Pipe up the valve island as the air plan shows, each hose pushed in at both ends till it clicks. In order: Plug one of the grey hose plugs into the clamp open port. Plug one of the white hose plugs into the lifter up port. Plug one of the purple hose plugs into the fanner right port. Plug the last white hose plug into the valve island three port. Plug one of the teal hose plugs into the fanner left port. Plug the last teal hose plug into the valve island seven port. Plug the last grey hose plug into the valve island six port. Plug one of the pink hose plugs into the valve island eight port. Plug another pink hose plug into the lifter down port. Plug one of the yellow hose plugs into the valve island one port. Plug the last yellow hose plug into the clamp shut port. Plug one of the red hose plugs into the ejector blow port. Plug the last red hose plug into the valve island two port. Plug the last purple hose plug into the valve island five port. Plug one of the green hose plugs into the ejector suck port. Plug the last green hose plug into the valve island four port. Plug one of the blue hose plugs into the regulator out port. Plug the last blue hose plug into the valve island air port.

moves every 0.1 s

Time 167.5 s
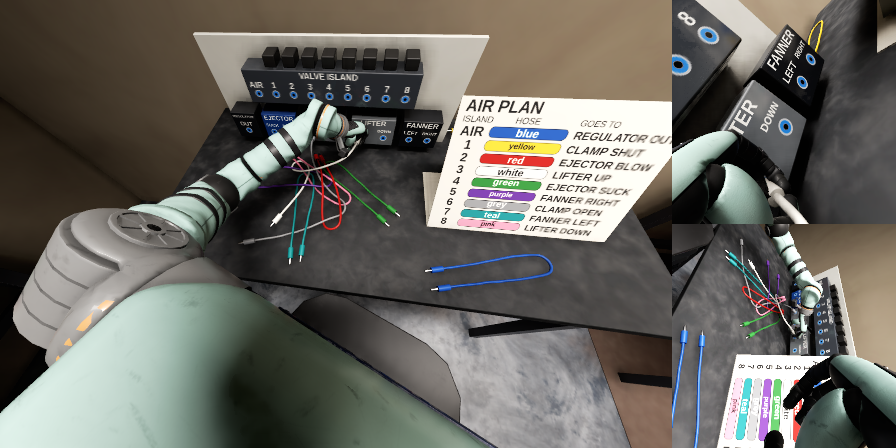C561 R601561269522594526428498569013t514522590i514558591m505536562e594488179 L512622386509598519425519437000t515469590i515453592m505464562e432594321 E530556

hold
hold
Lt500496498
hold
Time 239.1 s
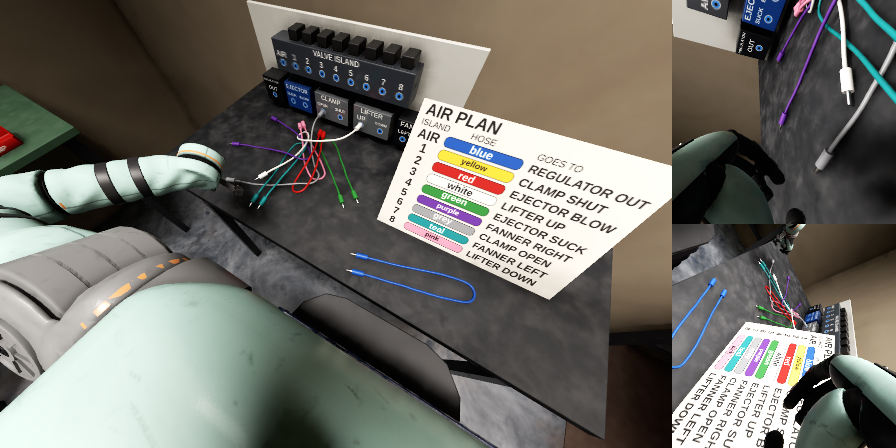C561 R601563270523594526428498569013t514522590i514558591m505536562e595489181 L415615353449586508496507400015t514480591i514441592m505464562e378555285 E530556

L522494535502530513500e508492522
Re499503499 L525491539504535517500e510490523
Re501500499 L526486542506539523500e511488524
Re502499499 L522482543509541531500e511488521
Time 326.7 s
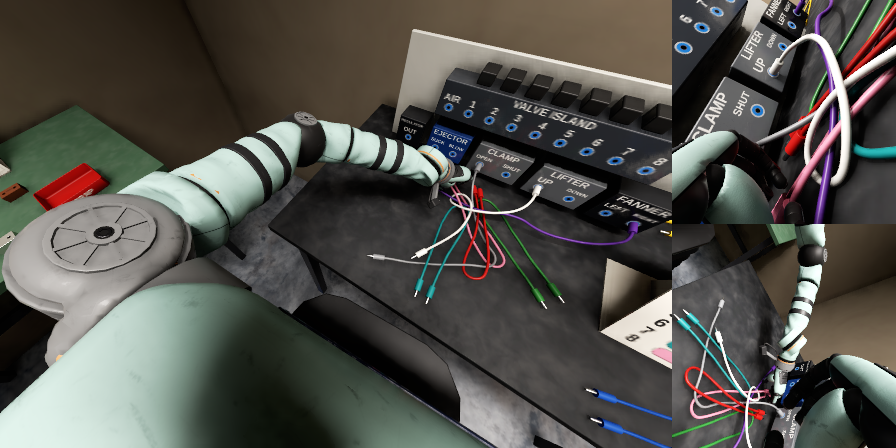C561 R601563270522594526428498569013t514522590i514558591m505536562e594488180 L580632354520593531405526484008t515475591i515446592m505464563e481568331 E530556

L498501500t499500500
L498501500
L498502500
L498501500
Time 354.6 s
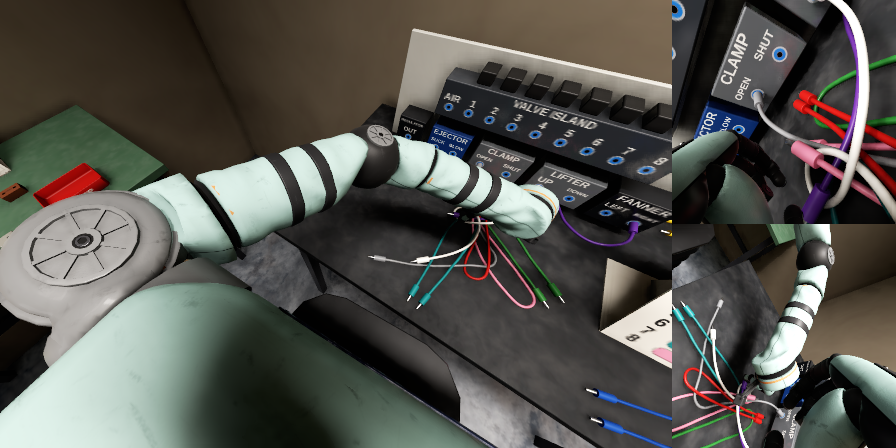C561 R601562270522594526428498569013t514522590i514558591m505536562e594488180 L576624330472595515470506405011t514477590i514444592m505464562e510561312 E530556

L504489507499489497500
L505492506499491497500
L503495505500494497500
L502495503500496498500
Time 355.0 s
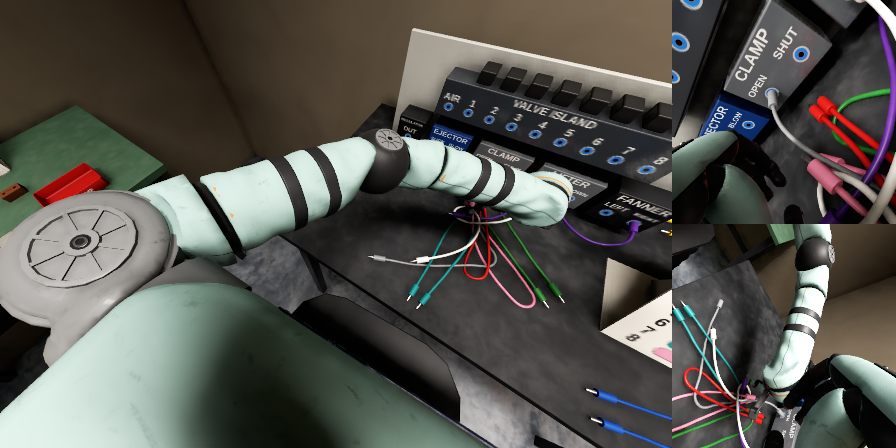C561 R601562270522594526428498569013t514522590i514558591m505536562e594488180 L579622333474596510482506402011t514477590i514444592m505464562e512560309 E530556

L500496502
hold
hold
L499502501500500499500t500499501i500501500
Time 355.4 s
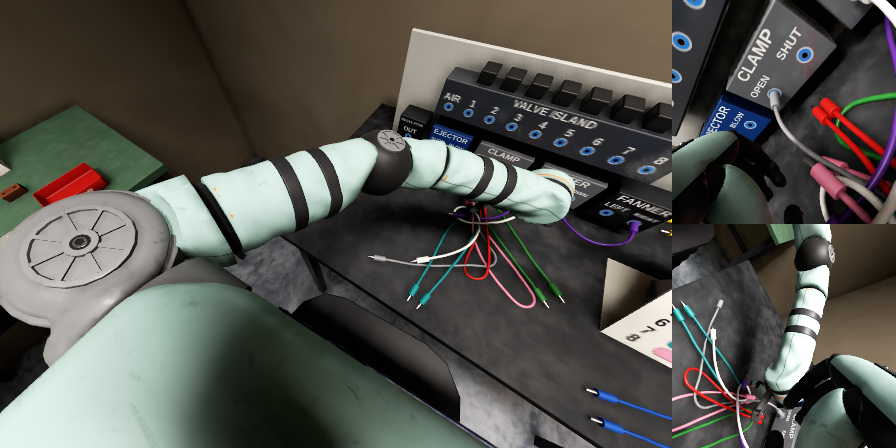C561 R601562270522594526428498569013t514522590i514558591m505536562e594488180 L579622333474596510483506402011t514477590i514444592m505464562e513560308 E530556

L499505504500500498500t500498500i500502499
L498508505500501497500t500499500i500501500
L498511505500501497500t500498499i500502499
L498513503500501497500t501500500i500500501
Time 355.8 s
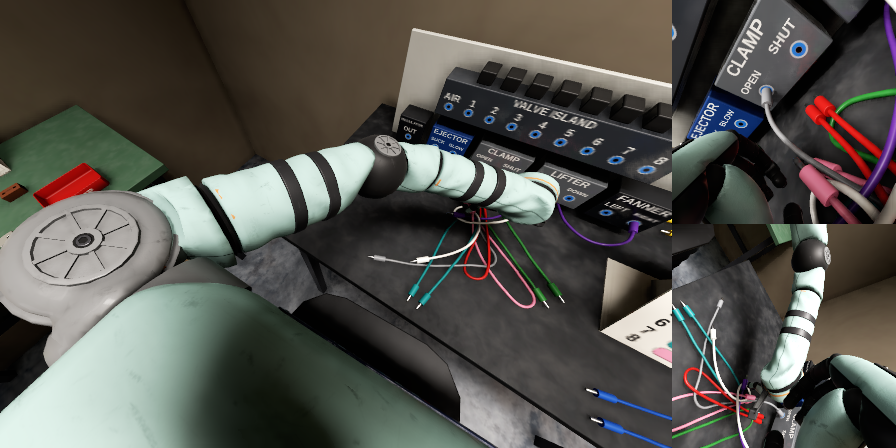C561 R601562270522594526428498569013t514522590i514558591m505536562e594488180 L579626335478597510483506402009t514476590i515445591m505464562e512562308 E530556

L498513501500501498500
L498512500500501499500t500501501
L499510500
L499509499
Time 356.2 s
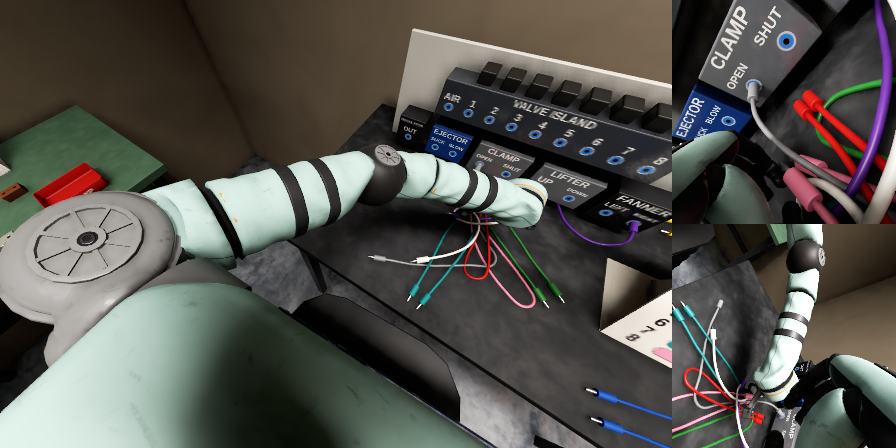C561 R601562270522594526428498569013t514522590i514558591m505536562e594488180 L580631336480597510482506402007t514474589i515445592m505464562e512565307 E530556

L498509499i500500499
hold
L497507499t501504502
hold
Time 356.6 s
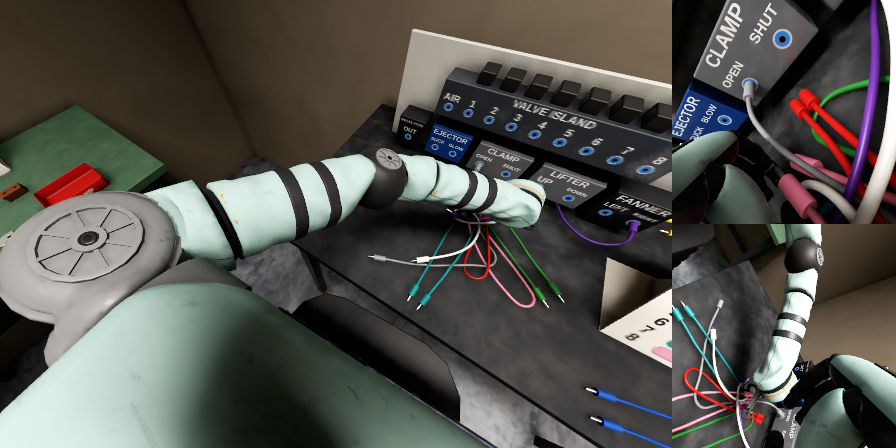C561 R601563270522594526428498569013t514522590i514558591m505536562e594488181 L580632337480597509482505402007t514474589i515445591m505464562e513566307 E530556

Lt502505502
Lt501505502
hold
Lt500504502
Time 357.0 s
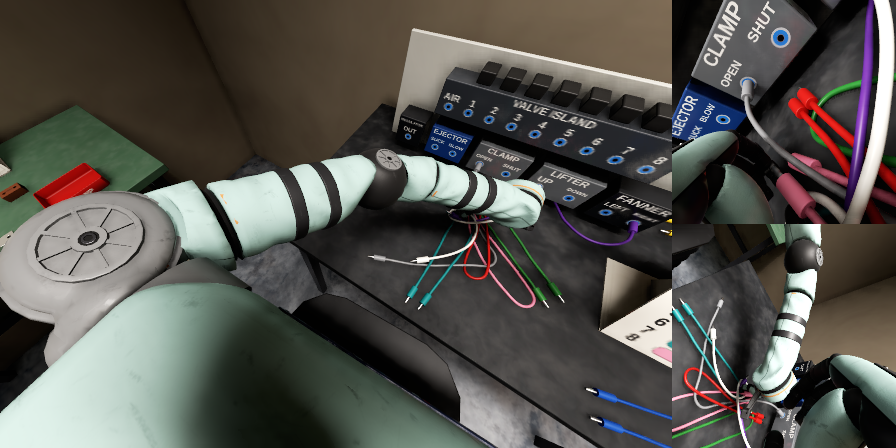C561 R601563270522594526428498569013t514522590i514558591m505536562e594488180 L580633336480597509482505402010t515477590i515445591m505464562e513566306 E530556

hold
hold
hold
Lt499501501
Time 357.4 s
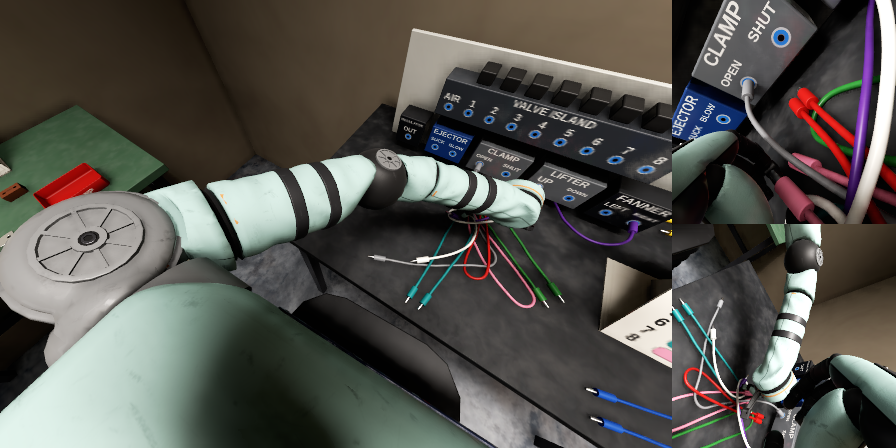C561 R601562270522594526428498569013t514522590i514558591m505536562e594488180 L580632336480597509482505402010t515478591i515445591m505464562e513566306 E530556

hold
hold
L497503499
Lt500500501
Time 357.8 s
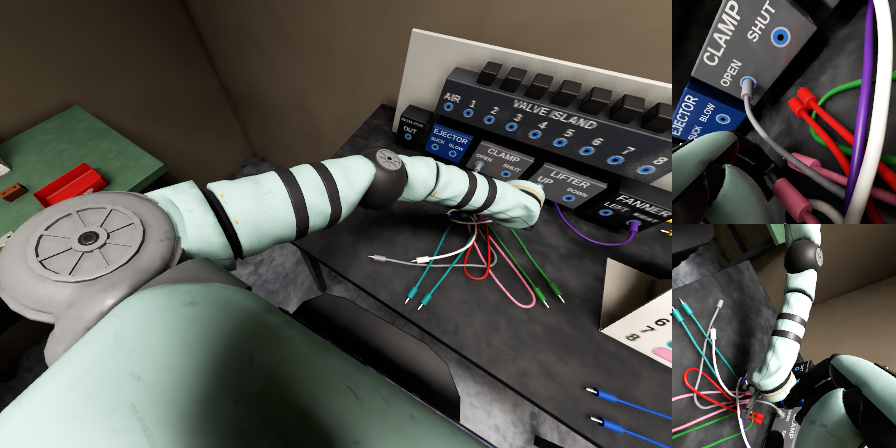C561 R601562270522594526428498569013t514522590i514558591m505536562e594488180 L580633336480597509482505402010t514477591i515445591m505464562e513566306 E530556

Lt500499500
hold
hold
Lt500501499
